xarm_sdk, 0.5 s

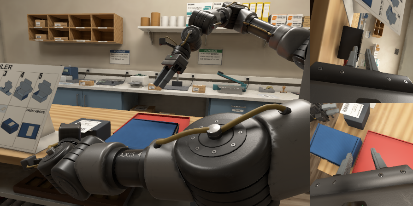R 590 -198 212, 50 31 -81, 53 -85 0, 50. L 788 54 77, 48 -87 -4, 0 -5 100, 21. Base. Camera 446 566 298, 20 -96 -20, -98 -21 4
right.set_servo_cartesian([589.6, -197.5, 211.8, 179.8, -35.8, 32.0])
right.set_gripper_position(387)
left.set_servo_cartesian([787.7, 53.8, 77.4, 92.5, -1.5, 28.8])
left.set_gripper_position(164)
base.move(0.0, 0.0, 0.0)

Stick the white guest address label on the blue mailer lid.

right.set_servo_cartesian([589.7, -198.0, 211.6, 179.8, -35.8, 32.0])
left.set_servo_cartesian([806.3, 21.0, 77.2, 91.8, -0.7, 28.8])
left.set_gripper_position(133)
